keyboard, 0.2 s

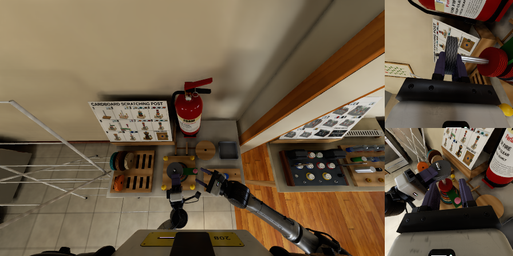R 40 631 9, -85 29 43, 45 -1 89, 42. L -83 685 6, -12 0 99, -1 100 0, 18. Base. Head 0 69. Camera 913, 0 93 36, 100 0 0

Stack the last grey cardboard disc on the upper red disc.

L> f4 x6
